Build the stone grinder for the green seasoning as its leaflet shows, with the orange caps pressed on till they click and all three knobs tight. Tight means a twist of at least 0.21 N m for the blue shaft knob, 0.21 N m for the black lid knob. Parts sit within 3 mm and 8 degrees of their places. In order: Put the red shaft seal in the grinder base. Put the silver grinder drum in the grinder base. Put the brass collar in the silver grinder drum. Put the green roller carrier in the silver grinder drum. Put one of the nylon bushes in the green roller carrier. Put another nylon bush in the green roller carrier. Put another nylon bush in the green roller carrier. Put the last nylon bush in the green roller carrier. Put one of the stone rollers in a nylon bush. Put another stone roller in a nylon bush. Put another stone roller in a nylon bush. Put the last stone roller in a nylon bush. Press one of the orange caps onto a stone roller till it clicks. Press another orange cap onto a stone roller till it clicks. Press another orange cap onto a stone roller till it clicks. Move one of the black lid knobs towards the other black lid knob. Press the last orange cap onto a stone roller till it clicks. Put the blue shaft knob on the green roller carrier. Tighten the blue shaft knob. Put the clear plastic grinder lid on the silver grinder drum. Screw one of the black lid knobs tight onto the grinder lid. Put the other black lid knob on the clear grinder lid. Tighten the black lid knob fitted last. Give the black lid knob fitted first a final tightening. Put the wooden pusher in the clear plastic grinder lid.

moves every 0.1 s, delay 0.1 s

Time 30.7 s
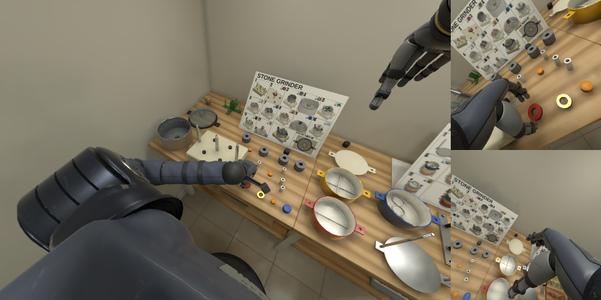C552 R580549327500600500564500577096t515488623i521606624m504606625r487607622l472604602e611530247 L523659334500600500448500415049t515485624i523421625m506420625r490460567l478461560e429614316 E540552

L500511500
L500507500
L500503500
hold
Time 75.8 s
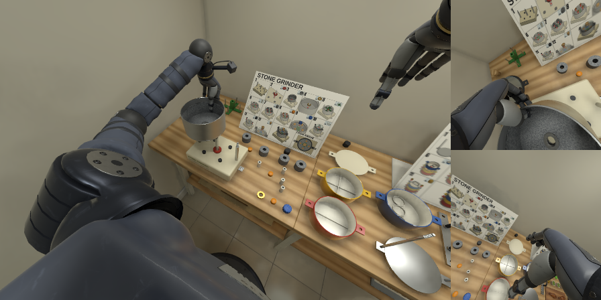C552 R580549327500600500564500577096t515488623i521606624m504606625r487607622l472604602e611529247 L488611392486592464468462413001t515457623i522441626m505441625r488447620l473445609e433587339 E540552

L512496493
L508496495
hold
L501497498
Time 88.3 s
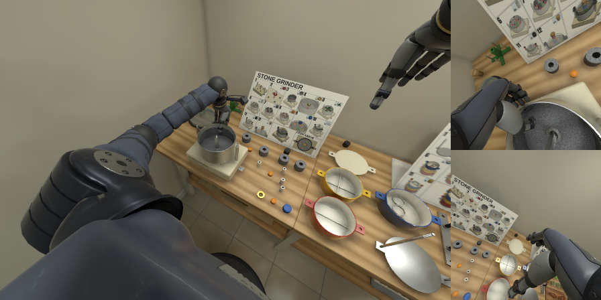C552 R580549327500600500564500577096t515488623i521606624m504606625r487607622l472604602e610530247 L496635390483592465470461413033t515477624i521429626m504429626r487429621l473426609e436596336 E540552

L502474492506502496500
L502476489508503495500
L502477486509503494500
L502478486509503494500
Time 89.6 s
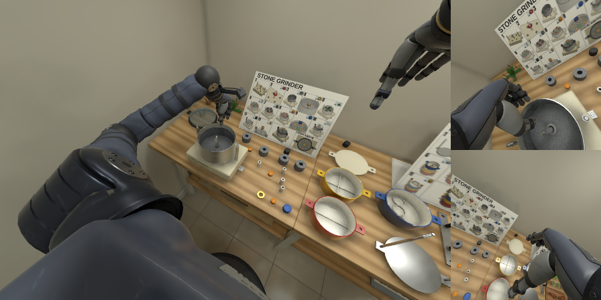C552 R580549327500600500564500577096t515488623i521606624m504606625r487607622l472604602e610530247 L499617381494599487459486410033t515477624i521429626m504429626r487429621l473426609e424593332 E540552

Lt500521502i497477501m501524475r501522485l503516495
Lt500528499i495472498m502525463r502531463l507533477
Lt500524497i495478496m501512464r502521456l506531460
Li498489497m501503476r501508468l503514461
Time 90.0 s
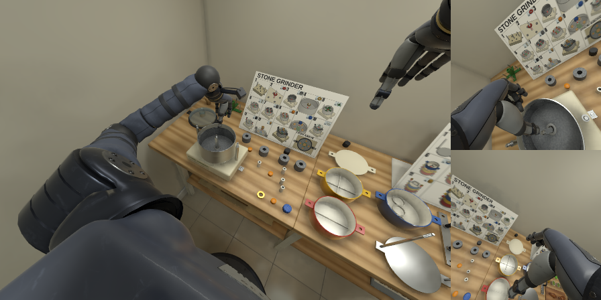C552 R580549327500600500564500577096t515488623i521606624m504606625r487607622l472604602e611530247 L499617381494599487459486410053t515498626i518406627m505453600r489452603l476446602e424593332 E540552

Lt500506498i499496498m501501490r501501486l500502475
Lm500501495l500499493
Lr500500495l500500496
hold
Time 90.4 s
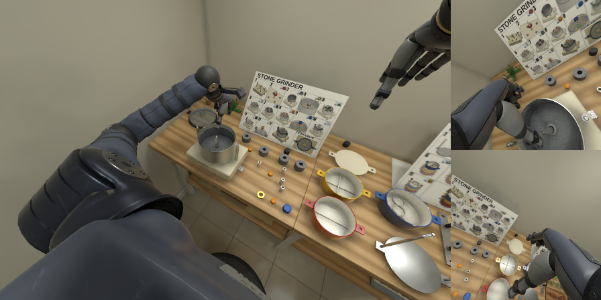C552 R580549327500600500564500577096t515488623i521606624m504606625r487607622l472604602e610529247 L499617381494599487459486410069t515511623i516397625m506457576r490461571l479461562e424593332 E540552

Lr500499497l500500498
hold
hold
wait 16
L503500496501501500500t500490501i500504500
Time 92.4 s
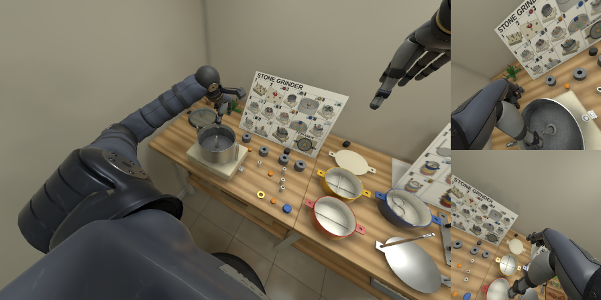C552 R580549327500600500564500577096t515488623i521606624m504606625r487607622l472604602e610529247 L499617381494599487459486410069t515512623i516398625m506457575r490460567l479461560e424593332 E540552

L507500492t500484501i499511500
L514500486501502500500t500484497
L519500480501503499500t500487490i500506498
L523500476501504499500t500488483i500508487
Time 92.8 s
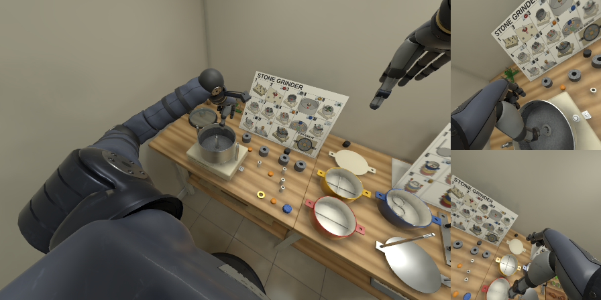C552 R580549327500600500564500577096t515488623i521606624m504606625r487607622l472604602e611529247 L504617376494599489456488411044t515492620i515410625m506457575r490460567l479461560e426595332 E540552

L526500473501504499500t501491486i501512482
L527500473501504499500t500495492i501510485
L527500472501505499500t500497498i501503494
L527500472501505499500
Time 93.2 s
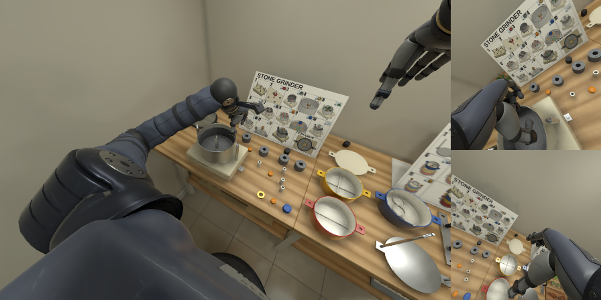C552 R580549327500600500564500577096t515488623i521606624m504606625r487607622l472604602e610529247 L514617366495599491451490413028t516483607i516423608m506457575r490460567l479461560e432599332 E540552

L526500472501504499500t501492499i501506498m500500497r500500498l500499498
L526501471502504500500t500497499i500503499m500500499r500500499l500500499
L525504471502505500500t500501500i500501500l501500500
L522508471501504499500i500498501m500500501r500500501l500500501
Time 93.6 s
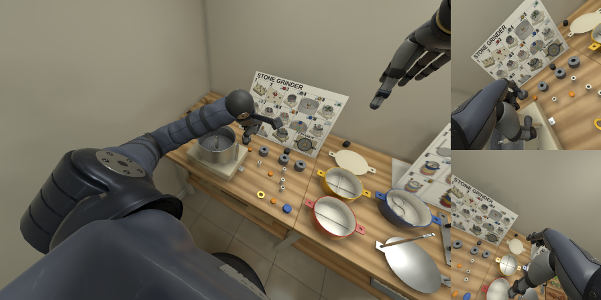C552 R580549327500600500564500577096t515488623i521606624m504606625r487607622l472604602e610529247 L526617353495600494445492417022t516479606i517427607m506457573r490460565l479461559e442603333 E540552

L517513471501503498500l500500501
L513518471502503498500i500499500
L509522471502503499500
L508524471501503499500
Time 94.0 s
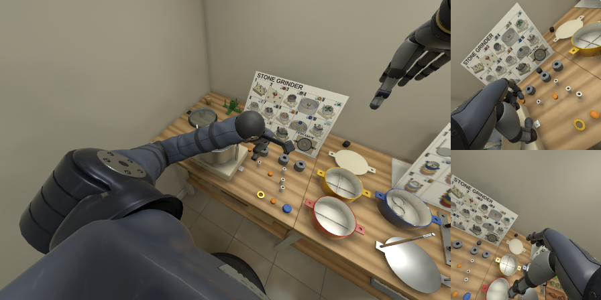C552 R580549327500600500564500577096t515488623i521606624m504606625r487607622l472604602e610529247 L533624341497600497441496419026t516482607i517425608m506457574r490460566l479461560e447609329 E540552

L508524472501503498500
L508525472502503498500
L507527474502503499500
L505530479501502499500e495509487
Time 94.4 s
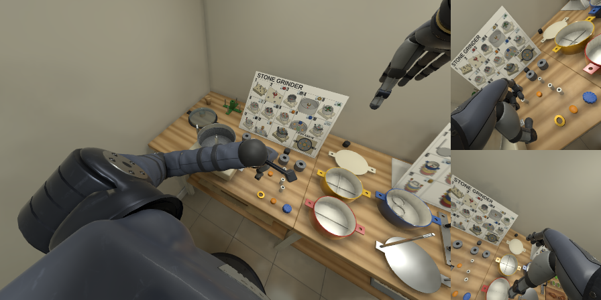C552 R580549327500600500564500577096t515488623i521606624m504606625r487607622l472604602e610529247 L536635329499600499437499422026t516482607i516425608m506457574r490460566l479461560e447615323 E540552

L503533484501501499500
L500536489
L499537492
L499534496
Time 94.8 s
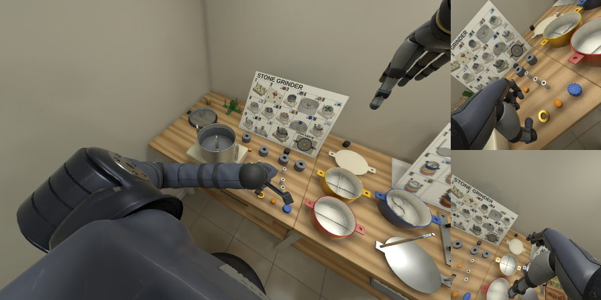C552 R580549327500600500564500577096t515488623i521606624m504606625r487607622l472604602e610530247 L538650323500600501436500423026t516482607i516425608m506457574r490460566l479461560e444619316 E540552

L499529498
L499521499
L500514499
L500507500
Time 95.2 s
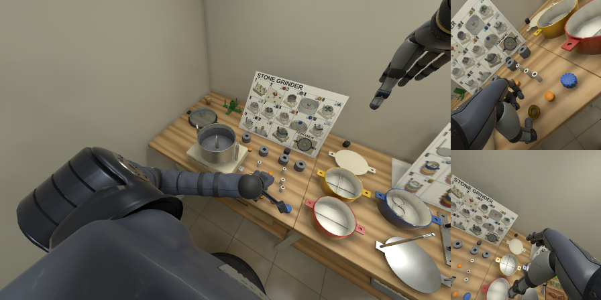C552 R580549327500600500564500577096t515488623i521606624m504606625r487607622l472604602e610530247 L537662322500600501436500423026t516482607i516425608m506457574r490460566l479461560e442621312 E540552

hold
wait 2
L500501500
L500503500
L500504499
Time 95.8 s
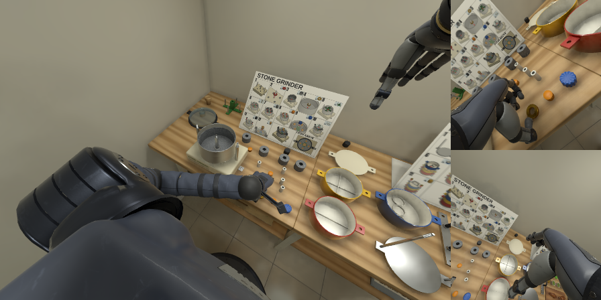C552 R580549327500600500564500577096t515488623i521606624m504606625r487607622l472604602e610530247 L537662322500600501436500423026t516482607i516425608m506457574r490460566l479461560e441621312 E540552

L500504499
L500504499
L500504500
L500504500
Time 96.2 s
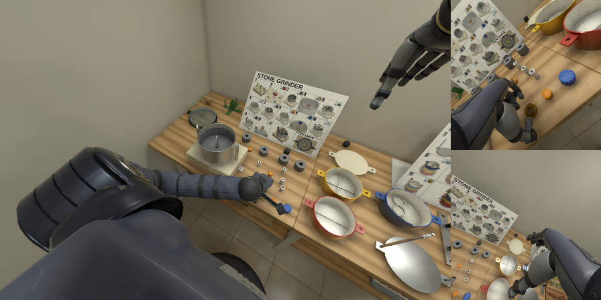C552 R580549327500600500564500577096t515488623i521606624m504606625r487607622l472604602e610530247 L537664322500600501436500423026t516482607i516425608m506457574r490460566l479461560e441622311 E540552

L500503500
L500504500
L500504500
L500504499
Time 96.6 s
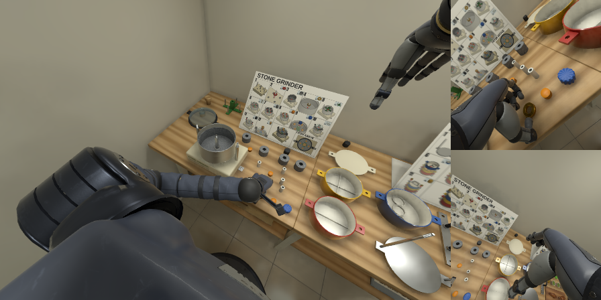C552 R580549327500600500564500577096t515488623i521606624m504606625r487607622l472604602e610530247 L537666322500600501436500423026t516482607i516425608m506457574r490460566l479461560e441622311 E540552

L500504499
L500503500
hold
hold
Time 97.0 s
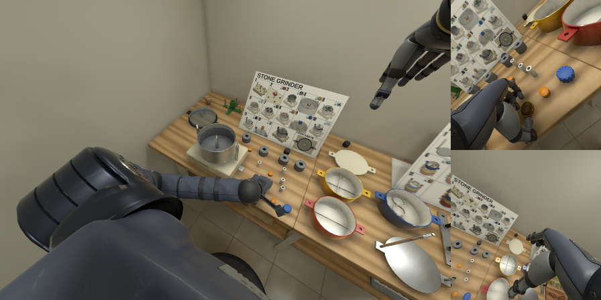C552 R580549327500600500564500577096t515488623i521606624m504606625r487607622l472604602e610530247 L537667322500600501436500423026t516482607i516425608m506457574r490460566l479461560e441622310 E540552

L500500500
L500501500
L500502500e500498504
L500502500e500498504
L500502500e500500501
L500502500e500500499
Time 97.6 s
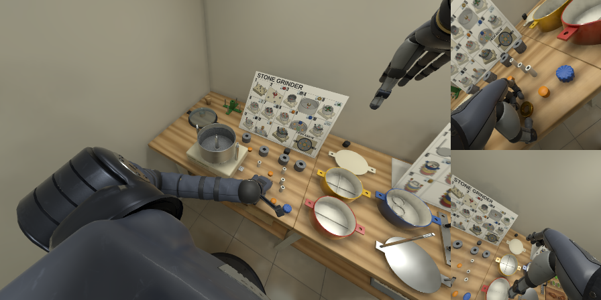C552 R580549327500600500564500577096t515488623i521606624m504606625r487607622l472604602e610530247 L537668322500600501436500423026t516482607i516425608m506457574r490460566l479461560e441622311 E540552

L500502500e500500499
L500502500
L500502500
L500502500
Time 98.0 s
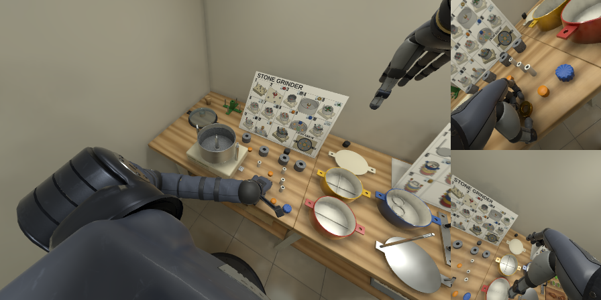C552 R580549327500600500564500577096t515488623i521606624m504606625r487607622l472604602e610530247 L537669322500600501436500423026t516482607i516425608m506457574r490460566l479461560e441622311 E540552

L500503499
hold
L500502500
hold
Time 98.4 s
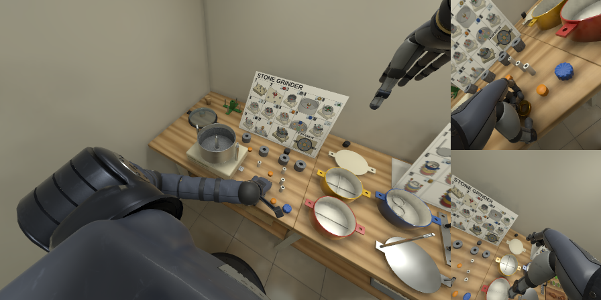C552 R580549327500600500564500577096t515488623i521606624m504606625r487607622l472604602e610530247 L537670322500600501436500423026t516482607i517425607m506457574r490460566l479461560e441622310 E540552

hold
L500500500
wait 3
Li499499501
hold
Lt500495500i500505501
Lt501495500i501505500
Li501505500
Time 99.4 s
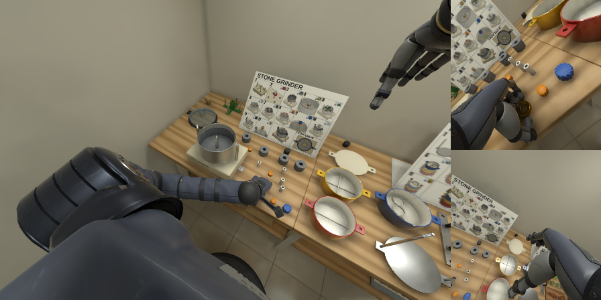C552 R580549327500600500564500577096t515488623i521606624m504606625r487607622l472604602e611530247 L538670322500600501436501423022t516479607i516427608m506457574r490460566l479461560e441622310 E540552

Li501505500
Lt500499500i500505500
Lt500498500i500505500
Lt500499500i500501500
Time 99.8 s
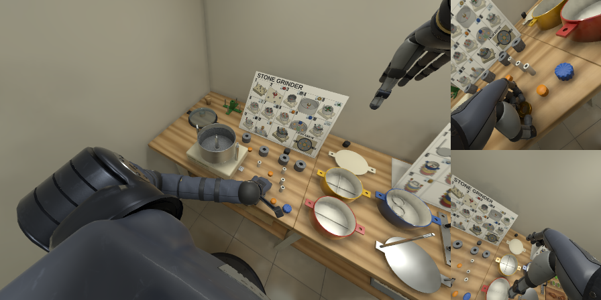C552 R580549327500600500564500577096t515488623i521606624m504606625r487607622l472604602e610530247 L537670322500600501436500423017t517477607i517433608m506457574r490460566l479461560e441622310 E540552

L500501500t500499499i500502499r500500499l500500499
Lt500496498i501504498m500500497r500500497l501500497
hold
Lt500496499i501505499m500500497r500500497l501499497
L500501500m500500497r500500497l501500497
Lm500500497r500500497l500500498
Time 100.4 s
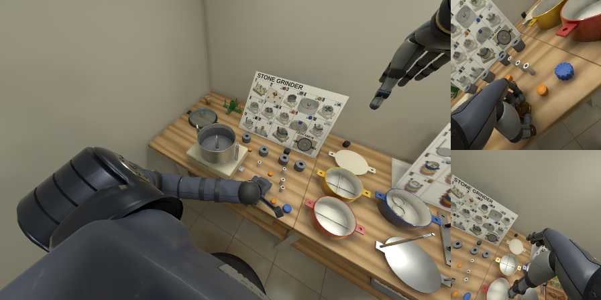C552 R580549327500600500564500577096t515488623i521606624m504606625r487607622l472604602e611530247 L537670322500600501436500423015t517475606i518433607m506457571r490460563l479461557e441622310 E540552

Lm500500497r500500497l500500498
hold
Lm500500497r500499497l500499498
hold
Lm500500497l500499498
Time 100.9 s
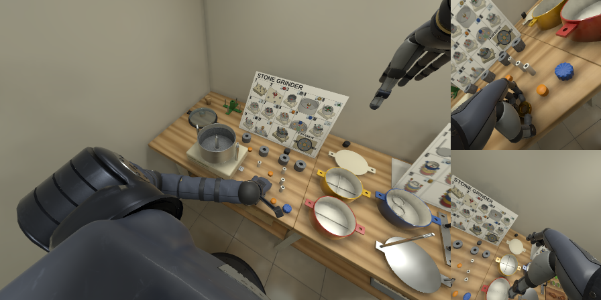C552 R580549327500600500564500577096t515488623i521606624m504606625r487607622l472604602e611530248 L538670322500600501436501423015t517475607i518433608m506457566r491460559l479460553e441622310 E540552

Lm500499498r499499498
hold
hold
L500497500m500499499r500498499l500499499
L500493500
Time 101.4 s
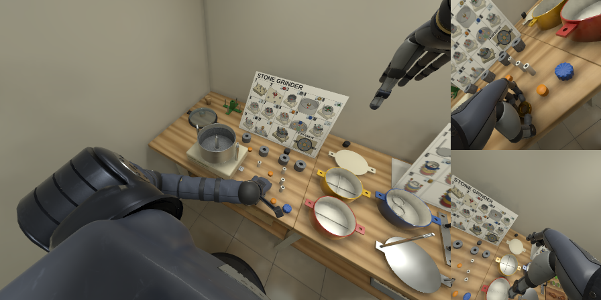C552 R580549327500600500564500577096t515488623i521606624m504606625r487607622l472604602e611530248 L538670322500600501436501423015t517475607i518433608m506456563r490459556l478459551e441622310 E540552

L501491500
L500491500
L500490500
L500490500
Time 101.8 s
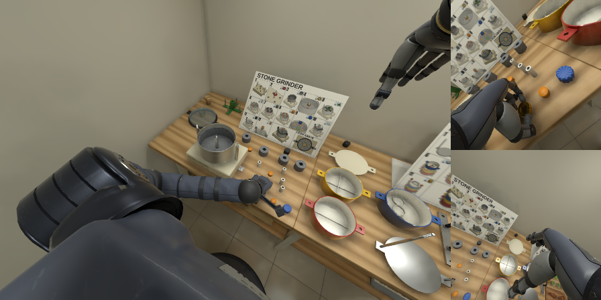C552 R580549327500600500564500577096t515488623i521606624m504606625r487607622l472604602e610530247 L537667322500600500436500423016t517475607i518433608m506455563r490457556l478458550e441622311 E540552

L500491500
L500492500
L500495500
L500498500
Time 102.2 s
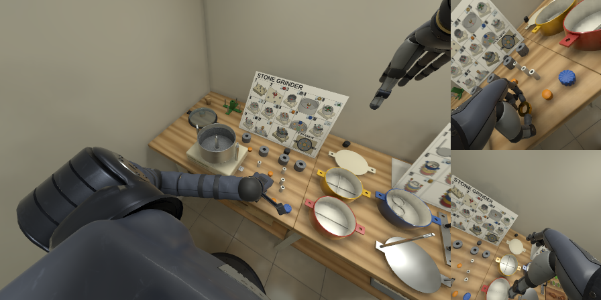C552 R580549327500600500564500577096t515488623i521606624m504606625r487607622l472604602e610530247 L538663322500600501436501423016t517475607i518433608m506455563r490457556l478458550e441621312 E540552

hold
hold
L500495501
L500488504
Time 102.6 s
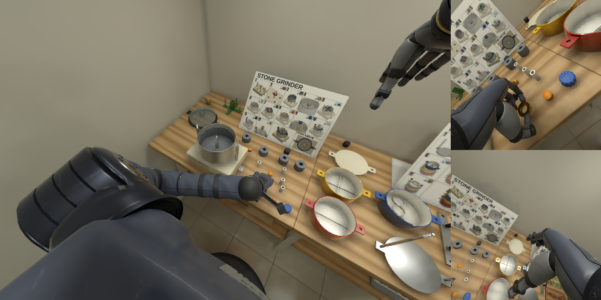C552 R580549327500600500564500577096t515488623i521606624m504606625r487607622l472604602e610530247 L537663322500600501436500423016t517475607i518433608m506455563r490457556l478458550e441621312 E540552

L500480508
L500473511499499500500
L500467513e506491515
L500462513500499500500e508490517
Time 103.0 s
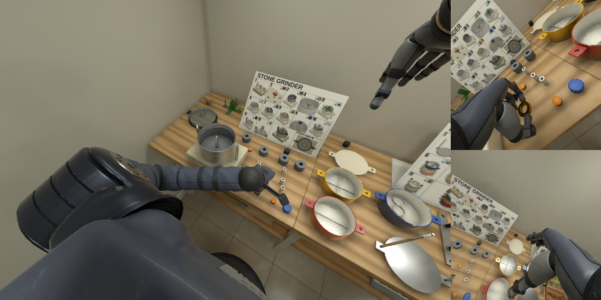C552 R580549327500600500564500577096t515488623i521606624m504606625r487607622l472604602e611530247 L537653325500600500437500422016t517475607i518433608m506455563r490457556l478458550e442620315 E540552

L499460513500499500500e509490517
L499460514500498501500
L499460514
L499461513500499500500
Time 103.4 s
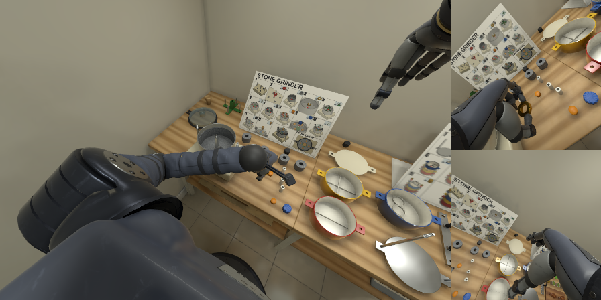C552 R580549327500600500564500577096t515488623i521606624m504606625r487607622l472604602e611529247 L537635331500600500439500421016t517475607i518433608m506455563r490457556l478458550e446615322 E540552

L496465515500499500500
L491470517500498500500
L482481520
L474491523500498500500
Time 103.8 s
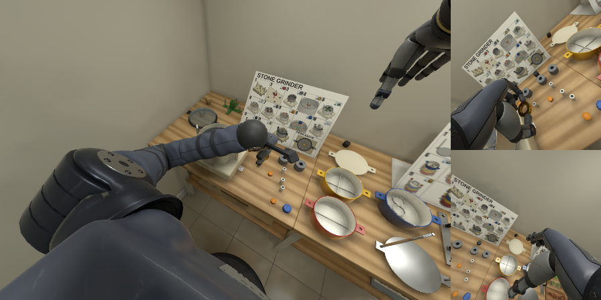C552 R580549327500600500564500577096t515488623i521606624m504606625r487607622l472604602e610529247 L534621338500600500440500420016t517475607i518433608m506455563r490457556l478458550e449611328 E540552

L468497525
L467499526500498500500
L467500526500498500500e459479499
L467500525500498500500
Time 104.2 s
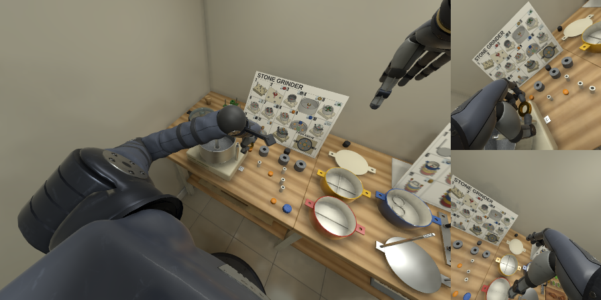C552 R580549327500600500564500577096t515488623i521606624m504606625r487607622l472604602e611529247 L521620349500600500443500418016t517475607i518433608m506455563r490457556l478458550e435605329 E540552

L466499525500498500500
L466500525500498500500
L466500525500498500500
L466500525500498500500
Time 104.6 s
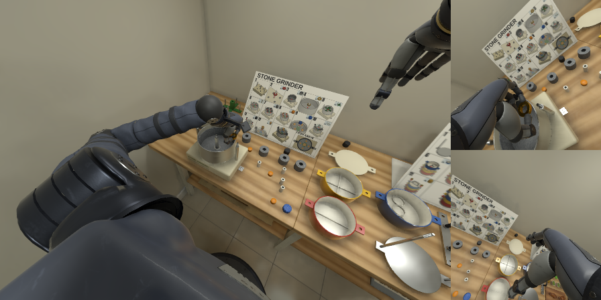C552 R580549327500600500564500577096t515488623i521606624m504606625r487607622l472604602e611530247 L504620362500600500445500416016t517475607i518433608m506455563r490457556l478458550e414591326 E540552

L467501524500498500500
L471504522500498501500
L481512515
L490520507
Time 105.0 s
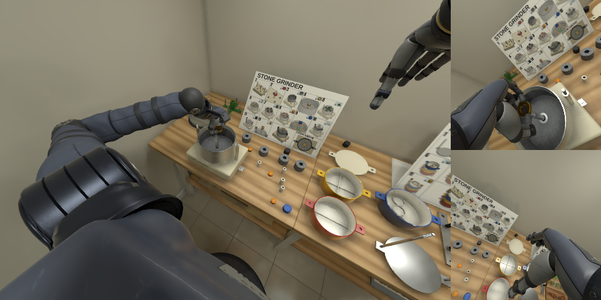C552 R580549327500600500564500577096t515488623i521606624m504606625r487607622l472604602e611530247 L492623371500600499447499415016t517475607i518433608m506455563r490457556l478458550e404581322 E540552

L496520502
L499514500
L500507500
hold
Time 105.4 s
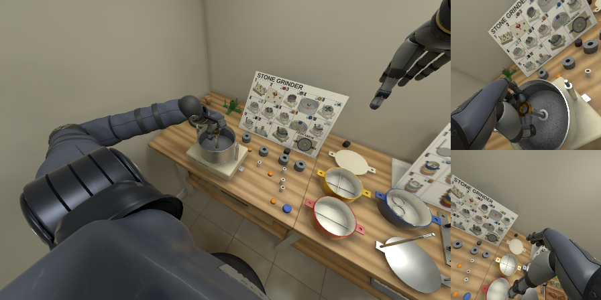C552 R580549327500600500564500577096t515488623i521606624m504606625r487607622l472604602e611530247 L491629371499600499447499415016t517475607i518433608m506455563r490457556l478458550e403583321 E540552

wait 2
L500501500
L500503500
L500504500
L500505500
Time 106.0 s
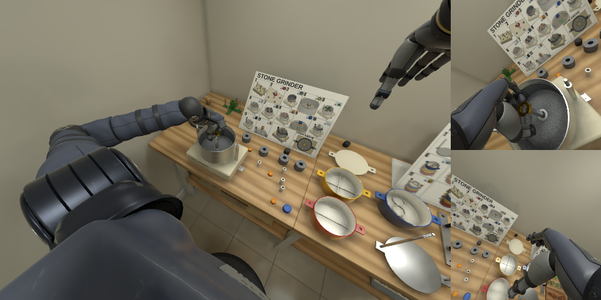C552 R580549327500600500564500577096t515488623i521606624m504606625r487607622l472604602e610529247 L491630371499600499447499415016t517475607i518433608m506455563r490457556l478458550e404584320 E540552

L500505500
L500505500
L500505500
L500505500
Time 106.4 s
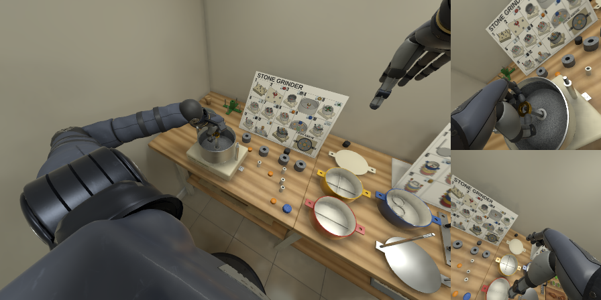C552 R580549327500600500564500577096t515488623i521606624m504606625r487607622l472604602e611529247 L491632372499600500447499415016t517475607i518433608m506455563r490457556l478458550e404585320 E540552

L500505500
L499505499
L499505499
L500505500
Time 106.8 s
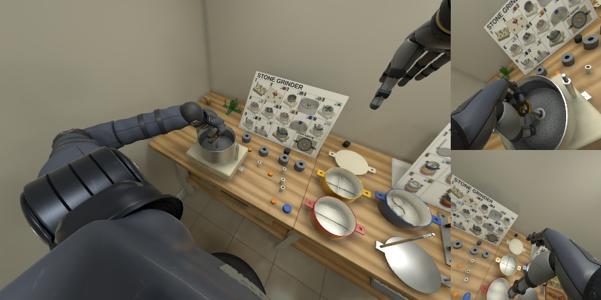C552 R580549327500600500564500577096t515488623i521606624m504606625r487607622l472604602e610529247 L491635371499600499447499415016t517475607i518433608m506455563r490457556l478458550e404587319 E540552

L500505500
L500505500
L500505500
L500499500
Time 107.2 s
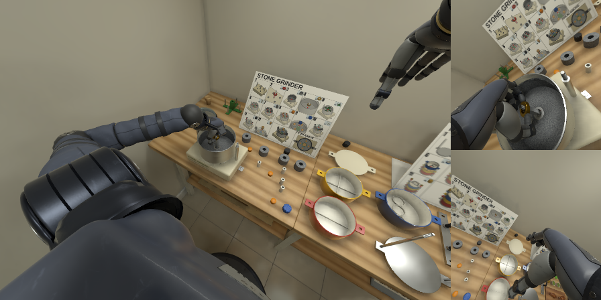C552 R580549327500600500564500577096t515488623i521606624m504606625r487607622l472604602e610530247 L491636372499600500447499415016t517475607i518433608m506455563r490457556l478458550e404588319 E540552

hold
hold
hold
hold
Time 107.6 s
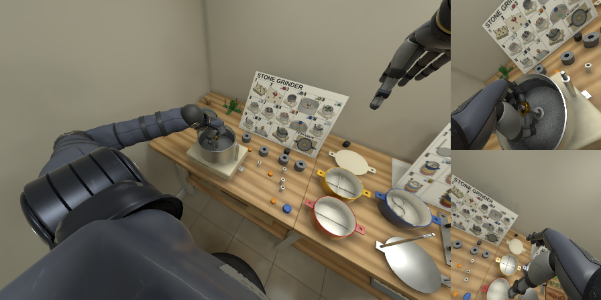C552 R580549327500600500564500577096t515488623i521606624m504606625r487607622l472604602e610530247 L491636372499600500447499415016t517475607i518433608m506455563r490457556l478458550e404588319 E540552

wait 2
L500499499
L501500499
L501501499
L501501499
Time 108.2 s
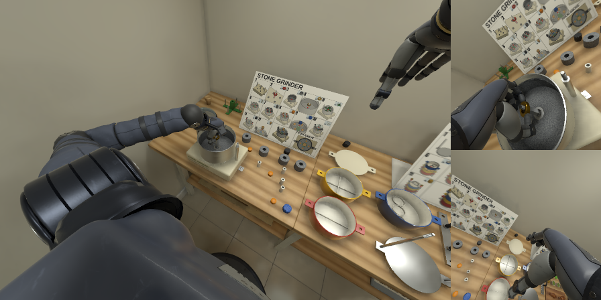C552 R580549327500600500564500577096t515488623i521606624m504606625r487607622l472604602e611529247 L491636371499600500447499415016t517475607i518433608m506455563r490457556l478458550e404588319 E540552

L501502499
L500502499
hold
hold
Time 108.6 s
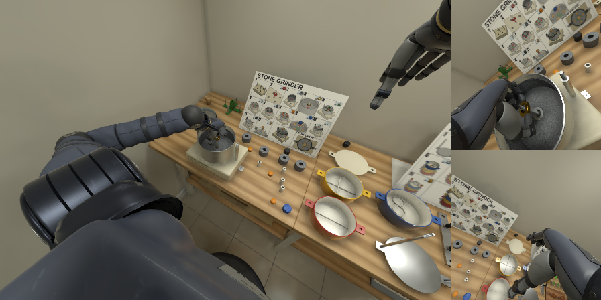C552 R580549327500600500564500577096t515488623i521606624m504606625r487607622l472604602e610529247 L491637371499600500447499415015t517474606i518433608m506455563r490457556l478458550e404588319 E540552

Lt501498499i501504498
Lt500499500i500501500
Lt500501500i500499500
Lt499503500i499498500
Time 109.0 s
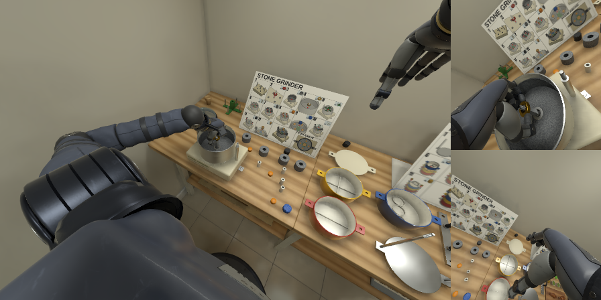C552 R580549327500600500564500577096t515488623i521606624m504606625r487607622l472604602e610530247 L491637371499600500447499415016t517474607i518432608m506455563r490457556l478458550e405588319 E540552

Lt499505501i499497500
L500500500t499505500i499495500m500500501
Lt499505500i499494500m500501505r500501502l500501501
Li500495499m500501506r500502506l501502505
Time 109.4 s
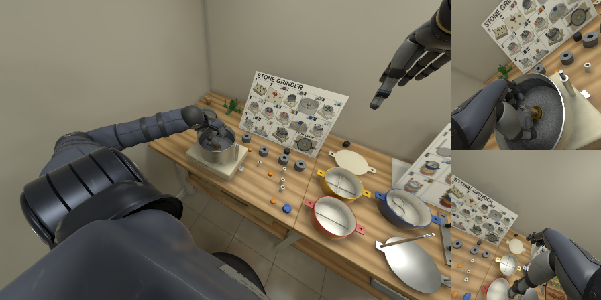C552 R580549327500600500564500577096t515488623i521606624m504606625r487607622l472604602e611530247 L491637371499600500447499415023t516480607i516428608m506455563r490457556l478458551e405588319 E540552

Lt500501500i500498499m500500506r500502505l501503505
Lm500500503r500503504l501501506
Lm500500504r500502503
Lm500500505r500501503l500500503
